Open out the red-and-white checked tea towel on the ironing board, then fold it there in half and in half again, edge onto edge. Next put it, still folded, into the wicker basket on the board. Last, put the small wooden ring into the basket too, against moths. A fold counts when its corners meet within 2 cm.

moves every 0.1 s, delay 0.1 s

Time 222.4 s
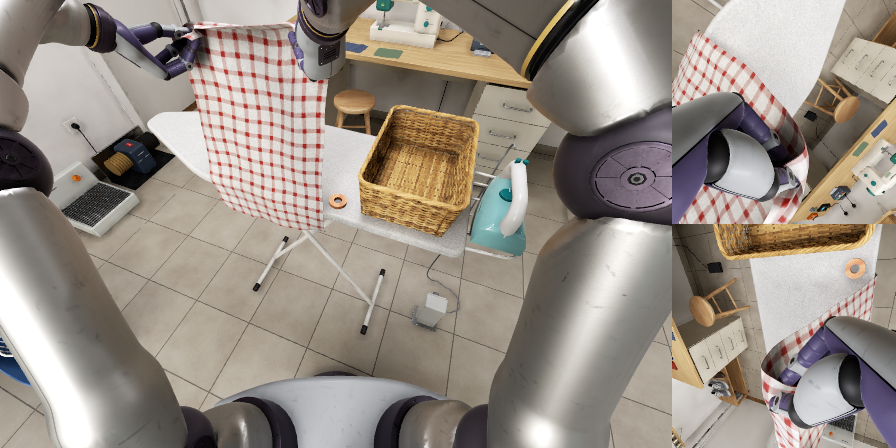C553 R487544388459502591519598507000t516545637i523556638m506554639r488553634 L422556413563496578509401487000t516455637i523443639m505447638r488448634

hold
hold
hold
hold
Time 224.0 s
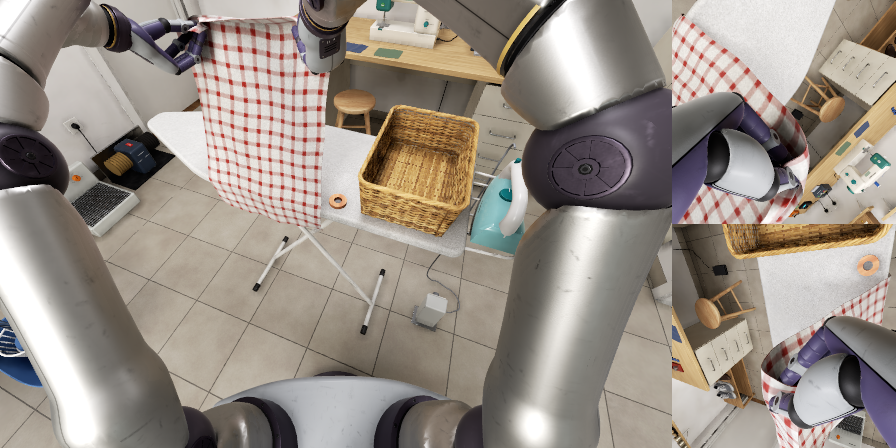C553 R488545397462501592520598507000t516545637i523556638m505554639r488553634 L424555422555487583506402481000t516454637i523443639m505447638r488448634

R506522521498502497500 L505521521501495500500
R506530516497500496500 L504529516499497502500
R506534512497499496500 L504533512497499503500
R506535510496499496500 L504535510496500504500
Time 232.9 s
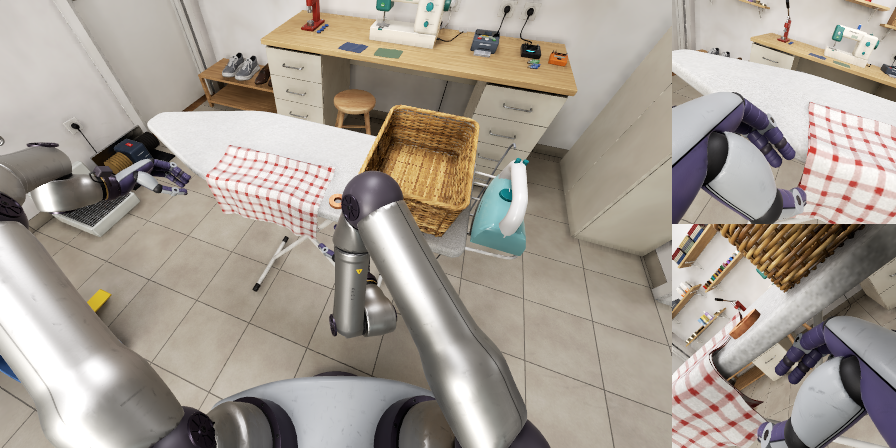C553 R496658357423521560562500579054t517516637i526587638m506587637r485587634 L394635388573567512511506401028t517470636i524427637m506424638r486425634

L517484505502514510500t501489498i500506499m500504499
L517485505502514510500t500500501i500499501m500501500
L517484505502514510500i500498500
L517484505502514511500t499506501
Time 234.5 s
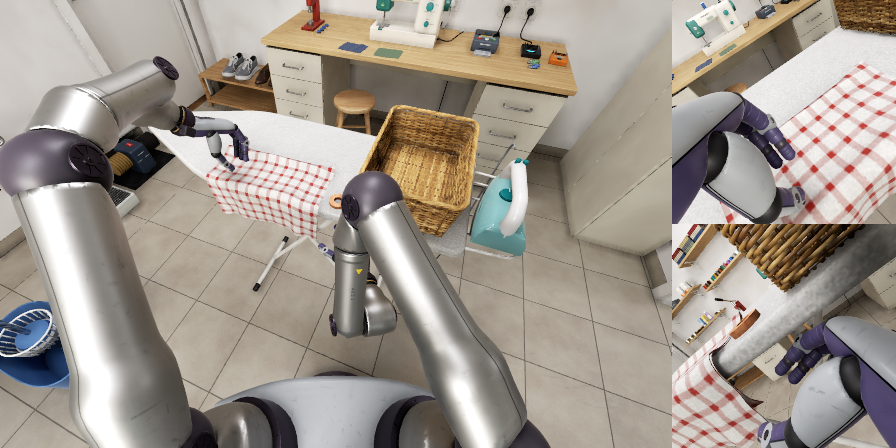C553 R496658357423521560562500579054t517516637i526587638m506587637r485587634 L436625398514599494441503419030t516472637i525426638m506425638r486425634

L531511506507507509500
L525513505505505506500
L519516504503503503500
L511516502
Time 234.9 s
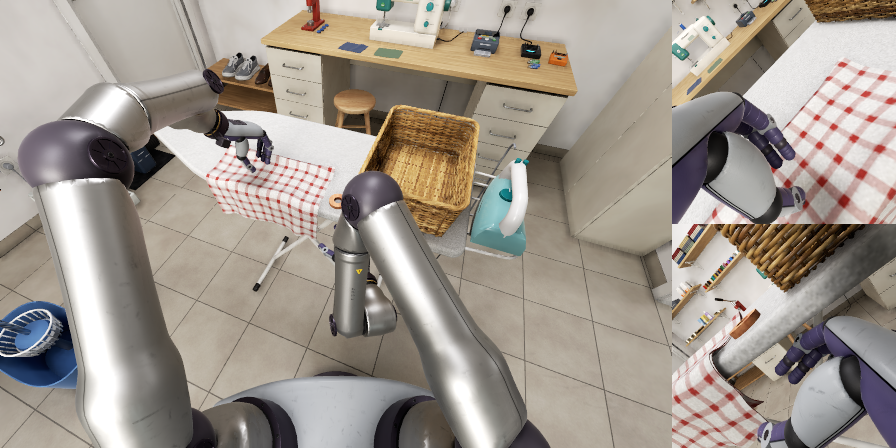C553 R496658357423521560562500579054t517516637i526587638m505587637r485587634 L447630401502600502434503425030t516472637i525426638m506425638r486425634

L504514500
L501513500
L501511500
L500507500
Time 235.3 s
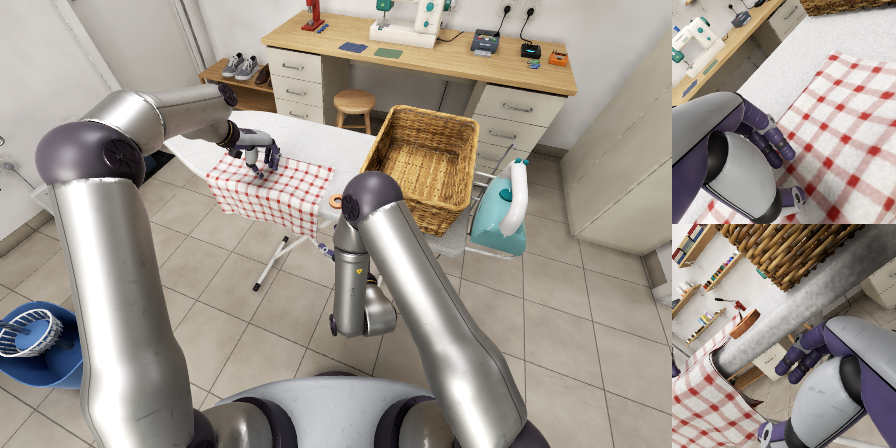C553 R496658357423521560561500579054t517516637i526587638m505587637r485587634 L449636401502600502433503425030t516472637i525426638m505425638r486425634

hold
hold
L502503505
L505503511500499500500
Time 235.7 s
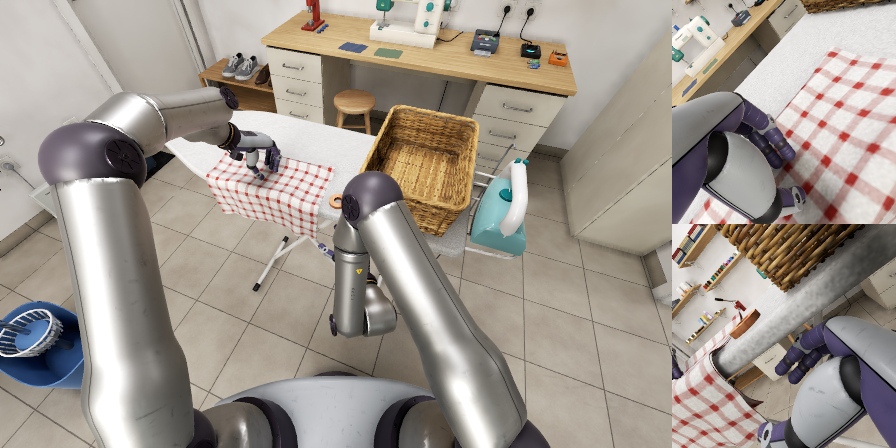C553 R496658357423521560561500579054t517516637i526587638m505587637r485587634 L450637402502600502434503425032t517473637i525426638m505425638r486425634

L506503514
L506503514
L506503515500499499500t499495500
L506503515501498499500t498494500
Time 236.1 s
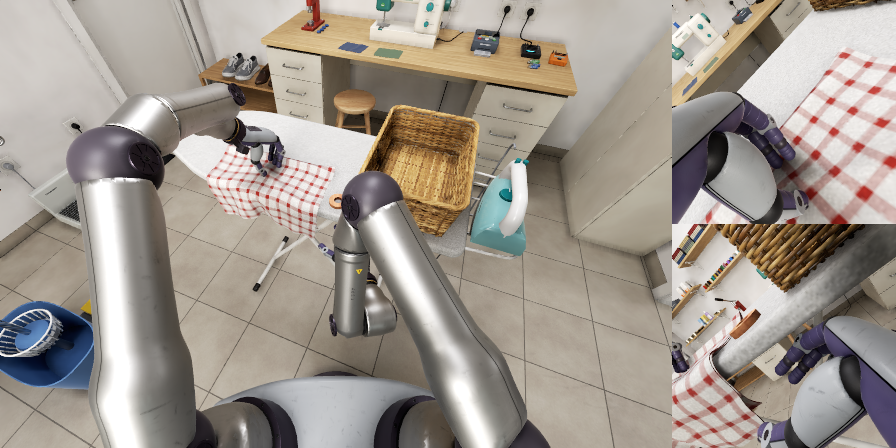C553 R496658357423521560562500579054t517516637i526587638m505587637r485587634 L452637408502600502435502424035t517476637i525426638m505425638r486425634

L506503514t498493500
L506503513t498492499
L504504509t499491498
Lt499491498
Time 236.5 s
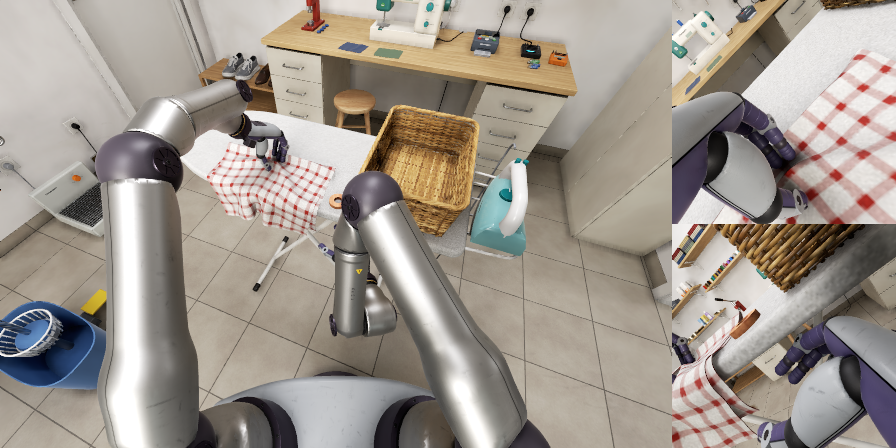C553 R496658357423521560562500579054t517516637i526587638m506587637r485587634 L454637413502600502436503423033t516474638i525426638m506425638r486425634

Lt499492498
Lt500493499
Lt500494499
L500501500500499500500
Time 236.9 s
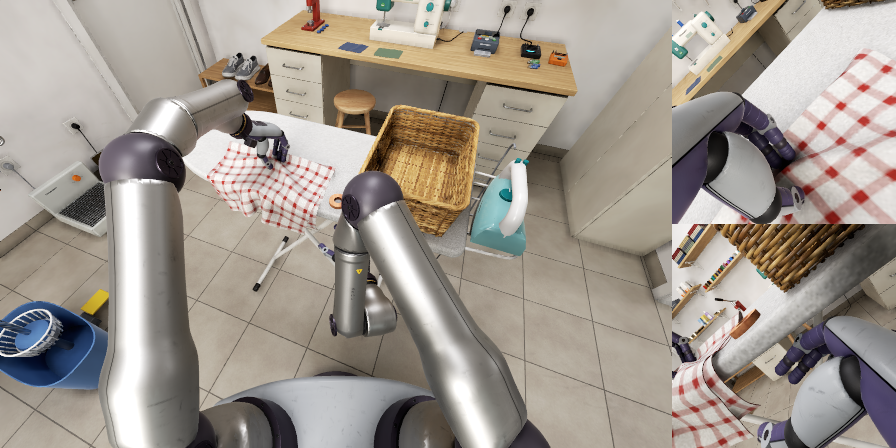C553 R496658357423521560561500579054t517516637i526587638m506587637r485587634 L454637413502600503436503423028t516470637i525426638m506425638r486425634

L500492500500498500500
L497483500500496499500t500497499
L485480498501490499500t501502500
L473484496500486500500t501505501
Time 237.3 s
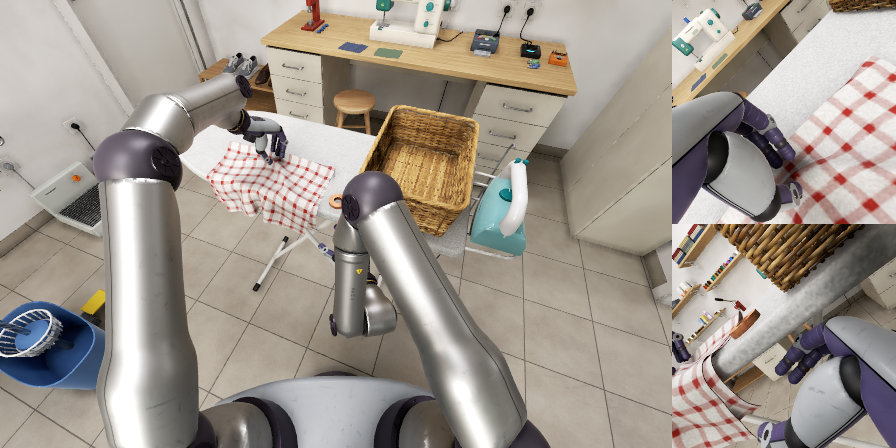C553 R496658357423521560561500579054t517516637i526587638m506587637r485587634 L451631412502600503442503418025t516467636i525426638m506425638r486425634

L462491494500483500500
L454498492500482500500t500503501
L451501491500482500500
L454504492500482501500
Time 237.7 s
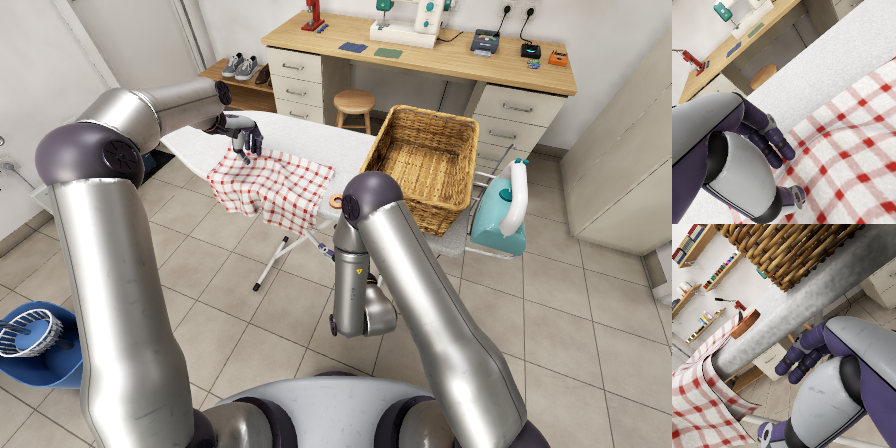C553 R496658357423521560561500579054t517516637i526587638m506587637r485587634 L433629409502600503465503406030t517471637i525426638m506425638r486425634

L465511493500483501500
L477518494500485501500
L489518497500490500500
L497514500500494500500
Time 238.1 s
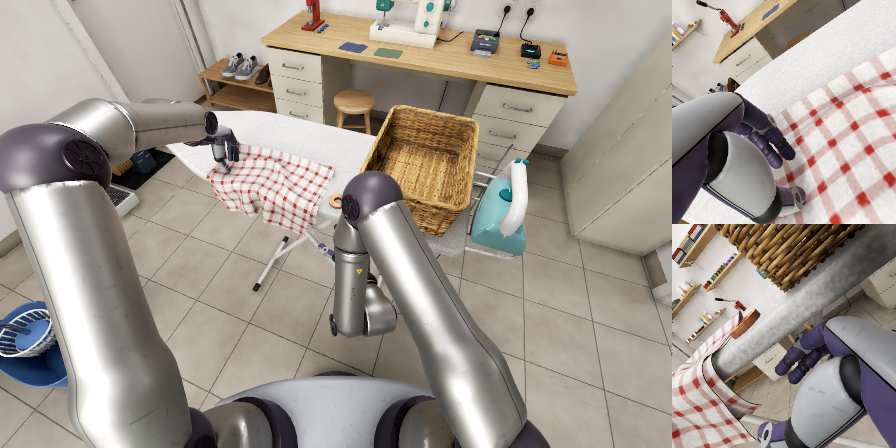C553 R496658357423521560561500579054t517516637i526587638m506587637r485587634 L422635407501600503486503401030t517472637i525426638m505425638r486425634

L501508503
L501503506
L502503511
L503503516
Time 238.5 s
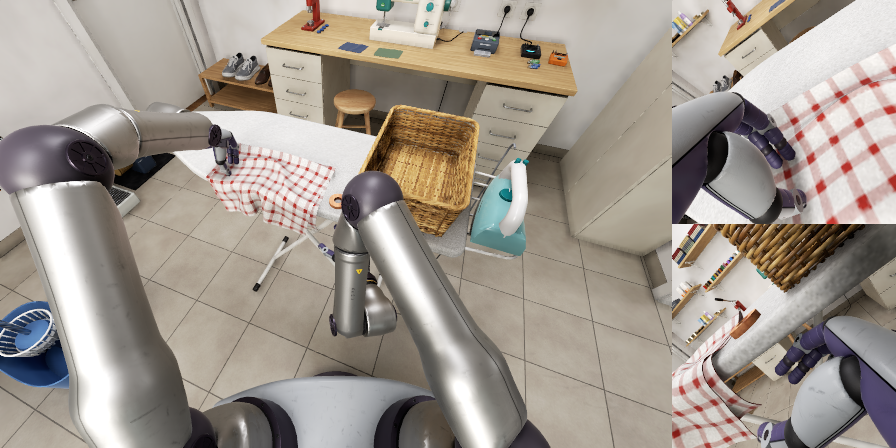C553 R496658357423521560561500579054t517516637i526587638m505587637r485587634 L422637409500600503489503401033t516475637i525426638m506425638r486425634

L503503519t501496499
L502503519t501495499
L502503518t501494499
L503502516
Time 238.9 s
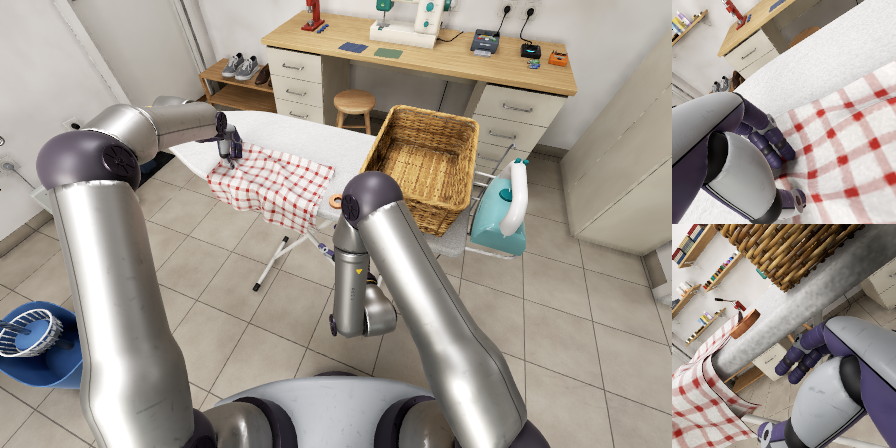C553 R496658357423521560562500579054t517516637i526587638m506587637r485587634 L423637417500600503489503401032t516474637i525426638m505425638r486425634

L502497510t501495499
L503491504t501495499
L508483497501499500500t500499500
L515478490501498500500t500502501
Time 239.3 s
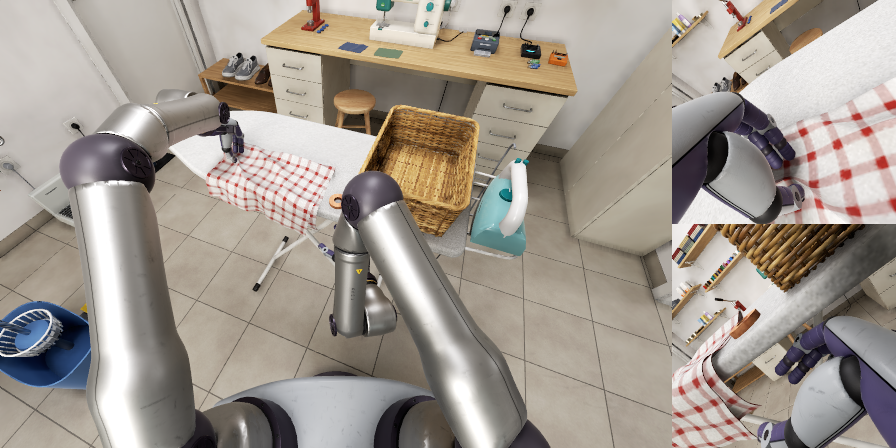C553 R496658357423521560561500579054t517516637i526587638m505587637r485587634 L425633419500600503489503401027t517469636i525426638m505425638r486425634

L528483481500498500500
L539493475500498500500
L546498471500498500500t500501500
L548500470500498500500
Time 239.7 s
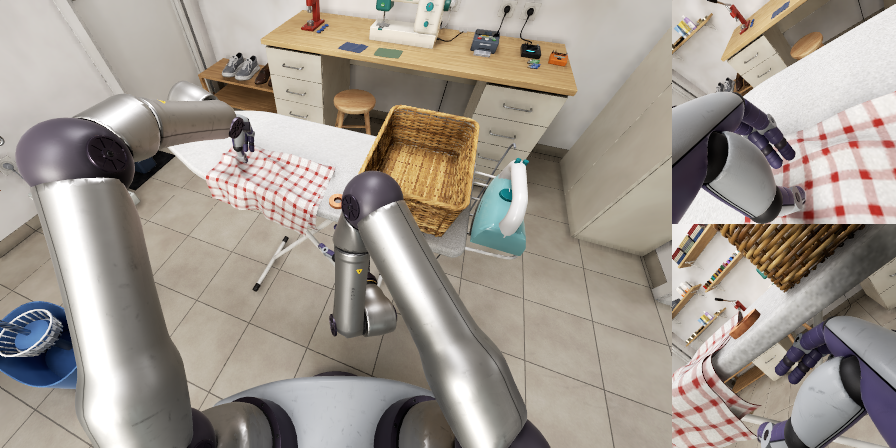C553 R496658357423521560561500579054t517516637i526587638m506587637r485587634 L440628409500600503492503400030t517471637i525426638m506425638r486425634

L549501469
L548501469
L547501470
L547502470500502499500
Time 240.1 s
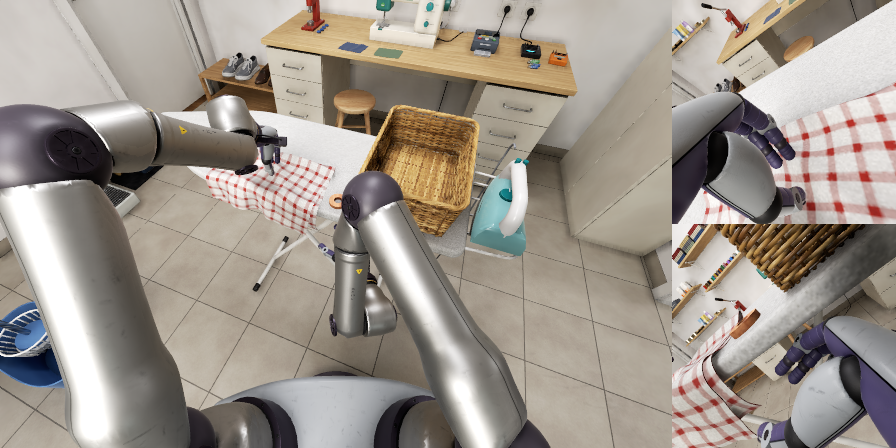C553 R496658357423521560561500579054t517516637i526587638m505587637r485587634 L461628395499600504493504400030t516472637i525426638m505425638r486425634

L544504472500504499500
L539506476499506499500
L529513482499506499500
L518518489500505499500
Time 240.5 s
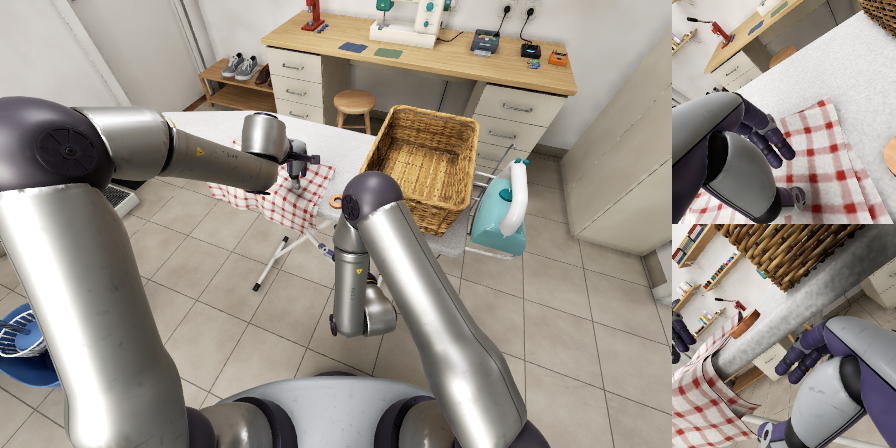C553 R496658357423521560561500579054t517516637i526587638m505587637r485587634 L477631385500600504485504401030t516472637i525426638m505425638r486425634

L508518495500504499500
L504515498
L502509501499501500500
L503504504
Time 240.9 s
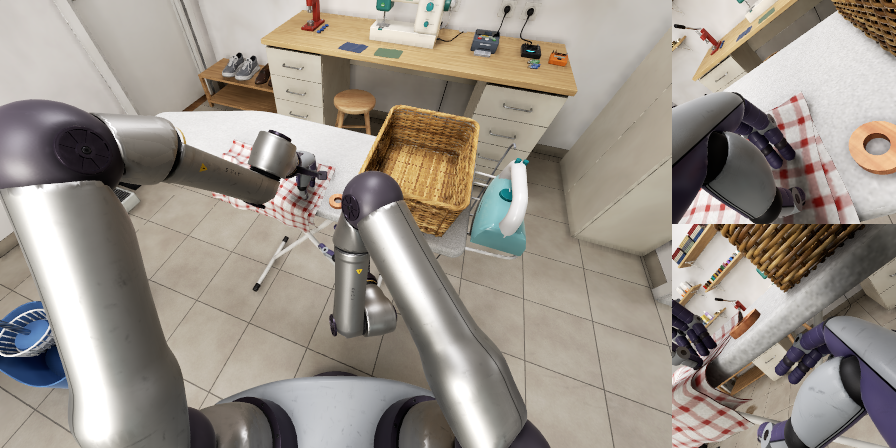C553 R496658357423521560561500579054t517516637i526587638m506587637r485587634 L480637384500600503482503402030t515472637i525426638m506425638r486425634

L505504508
L508504511
L509504513t504494500
R500500500 L509504514t506491499
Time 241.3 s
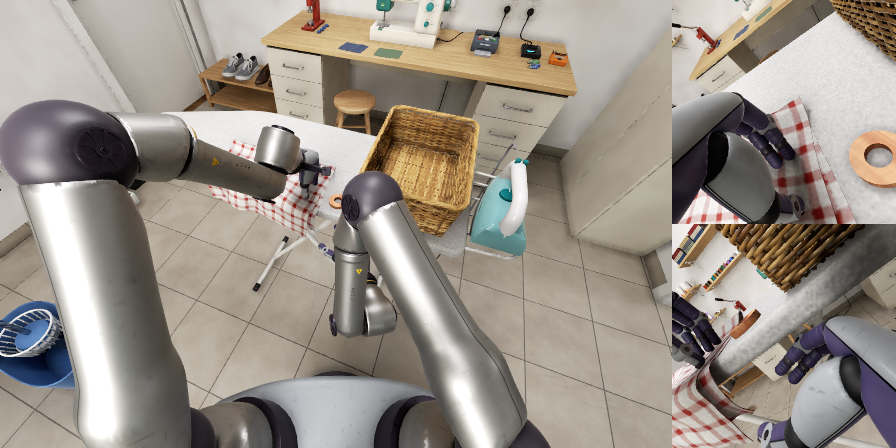C553 R496658357423521560562500579054t517516637i526587638m505587637r485587634 L482637387500600502481502402038t511480637i525426638m506425638r486425634

L509504514t508488499
L509504513t509486499
L506504509t507489499i500499500m500501500r500502500
Lt505489498i500502500m500502499r501506500
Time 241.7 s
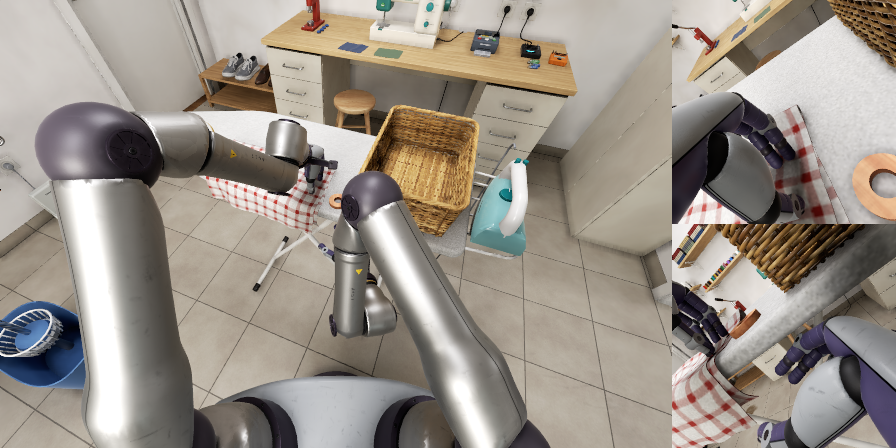C553 R496658357423521560562500579054t517516637i526587638m506587637r485587634 L485637391500600502481502402035t513477637i525426638m506425638r486425634

Lt504486497i500505499m500504499
Lt504489498i500504499
hold
R499500501t500496500i500503500m500503500r500503500 L501503502501500499500r500501500
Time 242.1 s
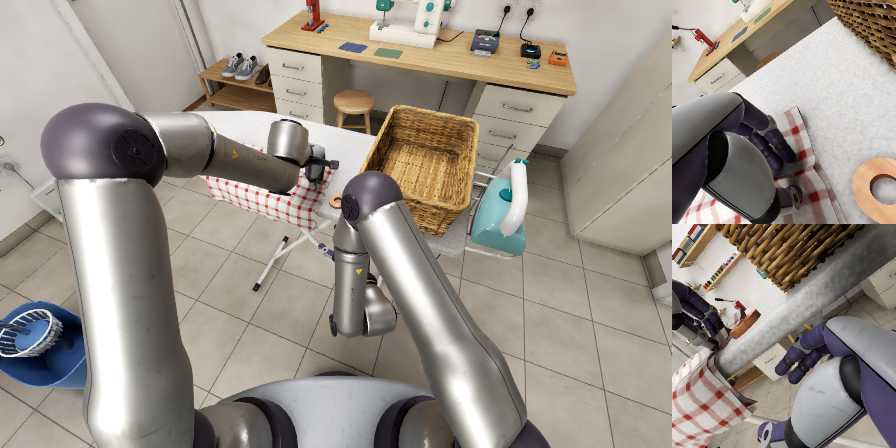C553 R496658357423521560561500579054t517516637i526587638m505587637r485587634 L486637391500600503481503402024t515469636i524430637m506429637r487431634

R496499504501499502500t500493500i501507500m500507500r499507500 L503503501t502498500i500499500m500499500
R493499506502499503500 L505501501t502499501i500499501
R493499507502499503500 L504495501i500498501
R492498508502499503500 L503487503t503500501r500501500
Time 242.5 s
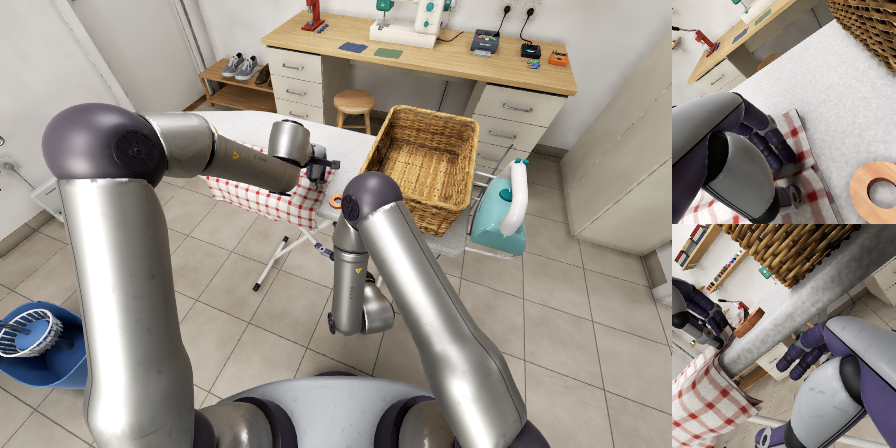C553 R494657359422517559560500580066t516510637i526593638m505593637r484594634 L487636391501600503481503402024t515468636i524428637m506428637r487431634

R492498508503500503500 L502478508501501500500i500500501m500501500r500502500
R490498508503500503500 L504473513500502500500t500503500i500497500m500497500r499493500
R488499508 L508477520500502500500t500503500m500497501
R486500509501499501500 L511485524500502500500i500498500
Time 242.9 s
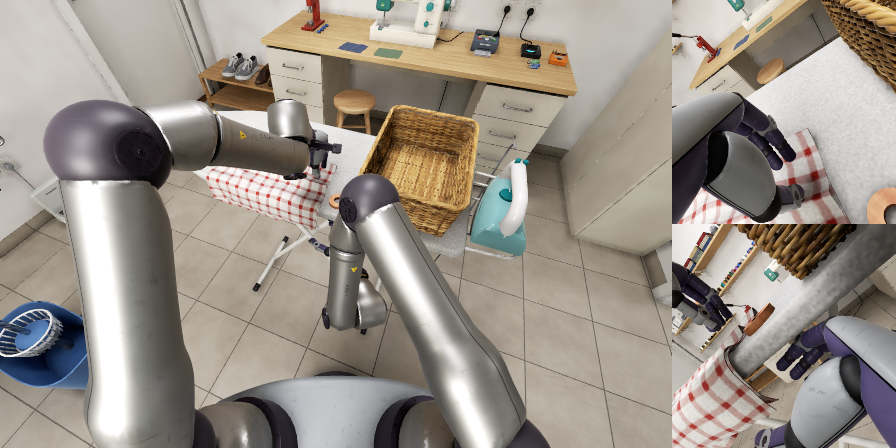C553 R489656362421512560560500580067t516510637i526593638m505594637r484594634 L489627397501600503479503402029t516471637i525426638m505426637r486426634

R485500509 L510492522500503501500
R484500509501500501500 L509497517
R484500509 L504500510
R485500509500500501500 L501500504
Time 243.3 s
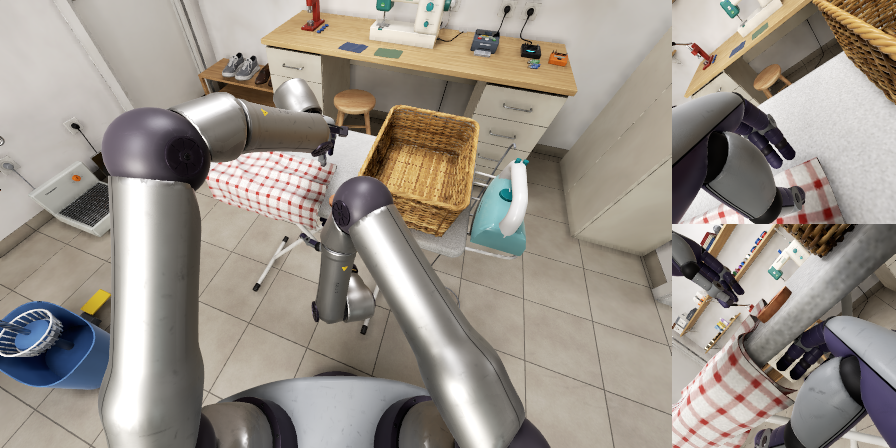C553 R482656366420510559560500580067t516510637i526593638m505594637r484594634 L492625404500600503476503403030t516471637i525425638m506425638r486425634

R486499508500500501500
R488499507
R493499505
R498500502
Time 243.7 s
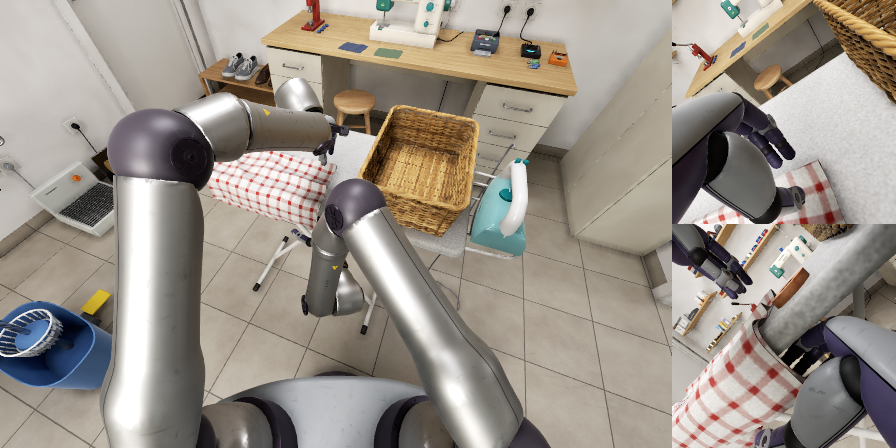C553 R478656369420509559560500580067t516510637i526593638m506594637r484594634 L492625404500600503477503403030t516471637i525425638m505425638r486425634

R500500500
hold
Rt500505500i500498500m500497500r500497500 Lt500503500i500497500m500497500r500497500
R501500499t500507500i500496500m500495500r500496500 L501501501500501500500t500509500i501492500m500492500r499492500
Rr500495500 L502503502i501492500m500492500r499492500
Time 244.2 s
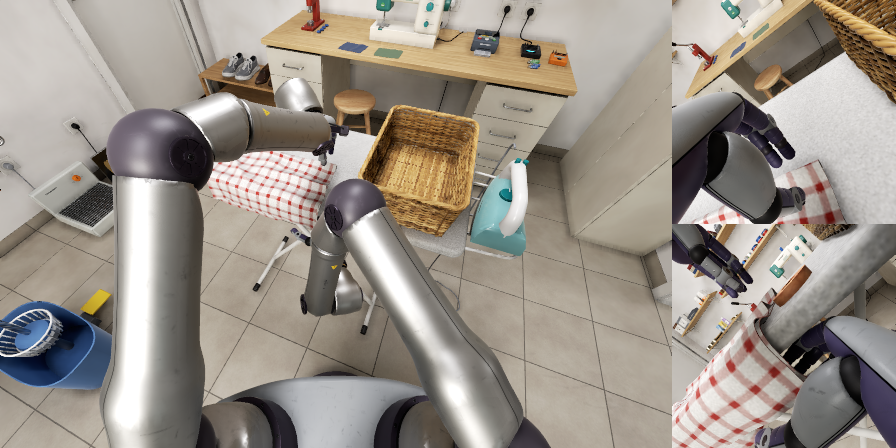C553 R478656369420510559560500580061t516514637i526591638m506591637r485592634 L492625404500600503476503403037t516475637i525422638m506422638r486421634

R502499498t500504500i500496500m500495500r500495500 L503504503500501499500
R502499498t500504500i500495500m500495500r500495500 L503503503
R502500498i500495500m500495500r500495500 L503503502500501500500
R502500498t500503500i499495500m500496500r500494499 L503504502
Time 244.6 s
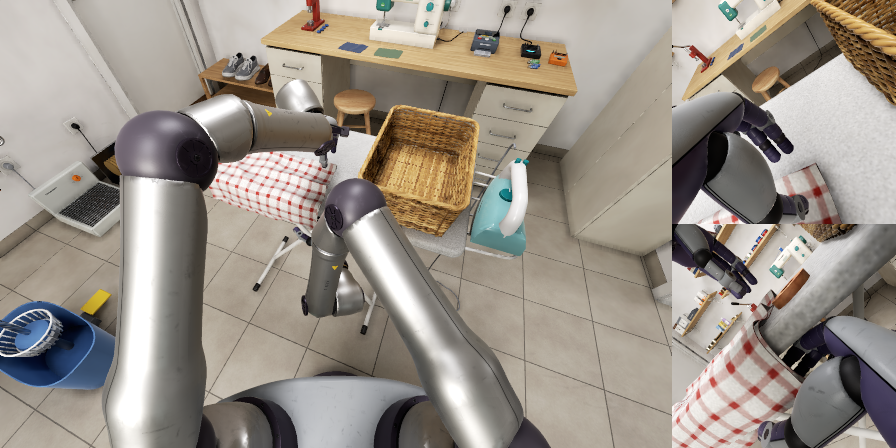C553 R478656369420509559560500580050t517519637i526586638m505585637r485586634 L494626406501600503475503403047t516480637i525417638m505416638r485416634

R502500498t500503500i499494500m500496500r501494499 L503504502500501500500
R501500498t500504500i499494500m500496500r500495500 L503503503500501500500
R501500499t500504500i499494500m500496500r500496500 L502503503500501500500
Rt500504500i499494500m500496500r500495500 L502503502500501500500
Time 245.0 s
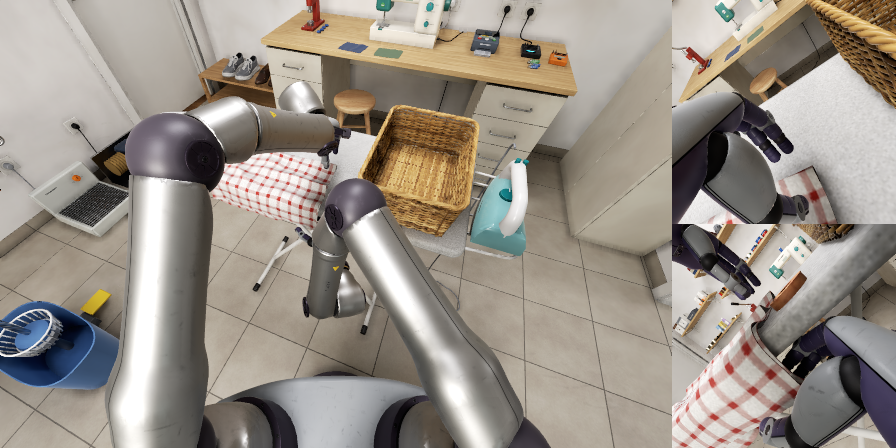C553 R479656368420510559560500580040t517523637i525578638m506580637r486579634 L495628407501600503473503404048t516480637i525417638m506416638r485416634

Rt500504500i499494500m500496501r500495500 L501502501
Rt500504500i499494500m500496501r500495500
Rt500504500i499494500m500495500r500495500
Rt500505500i499494500m500494500r500495500
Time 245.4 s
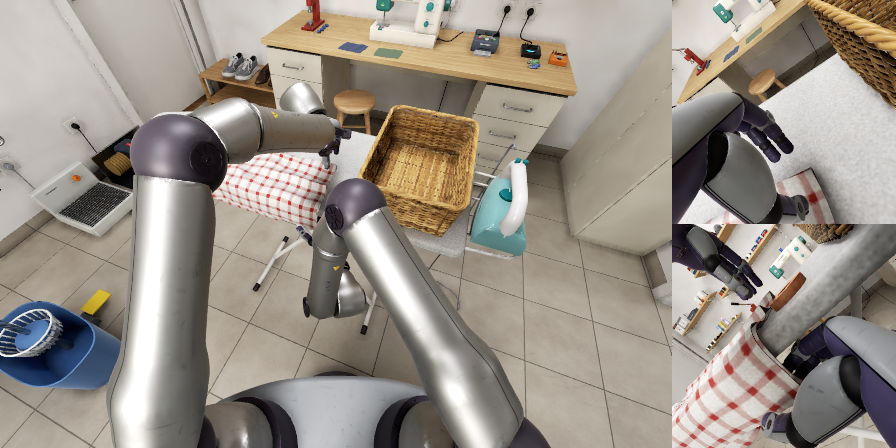C553 R479656368420510559560500580028t517527637i524571638m506574638r486572634 L495628407501600503473503404048t516480637i525417638m505416638r485416634

Rt500505500i499494500m500494500r500495500
Rt500505500i499494500m500495500r500495500
Rt500505500i499493500m500494500r500495500
Rt500505500i499493500m500494500r500495500
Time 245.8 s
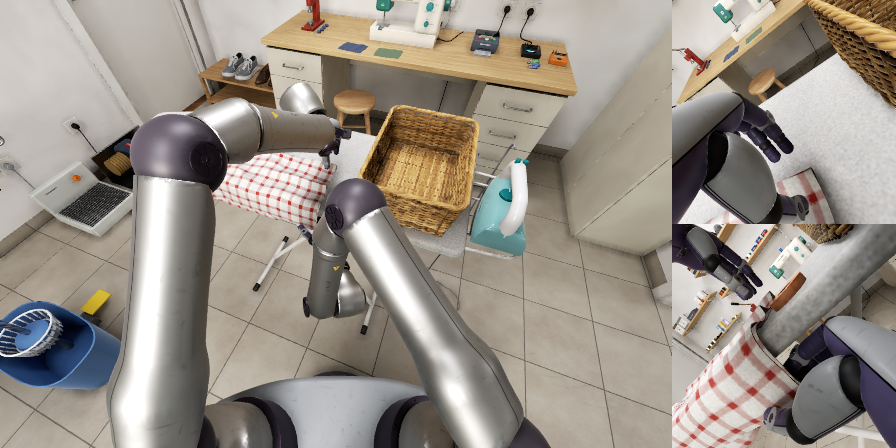C553 R479656368420510559560500580015t517533637i523562638m505567638r487566634 L495628407501600503473503404048t516480637i525417638m505416638r485416634

Rt500505500i499493500m500494500r500495500
Rt499505500i499493499m500494500r500495500
Rt499505500i499494499m500494500r500495500
Rt500506500m500494500r500495500
